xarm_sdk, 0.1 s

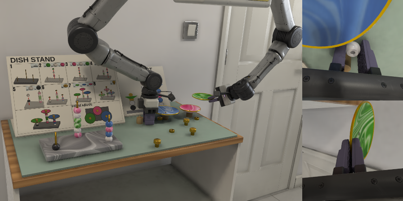R 249 -217 882, 83 31 -46, 43 16 89, 4. L 180 165 844, 0 0 -100, -97 25 0, 23. Base. Camera -898 745 1304, 84 -46 -29, -46 -88 5
right.set_servo_cartesian([248.5, -216.6, 882.4, 117.5, -0.2, 110.6])
right.set_gripper_position(36)
left.set_servo_cartesian([179.8, 165.0, 844.0, -179.8, 0.0, -104.7])
left.set_gripper_position(207)
base.move(0.0, 0.0, 0.0)

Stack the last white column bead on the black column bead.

right.set_servo_cartesian([248.2, -216.2, 883.9, 117.5, -0.2, 110.6])
right.set_gripper_position(2)
left.set_servo_cartesian([179.7, 164.3, 845.4, -179.8, 0.0, -104.7])
left.set_gripper_position(9)
base.move(0.0, -0.2, 0.0)
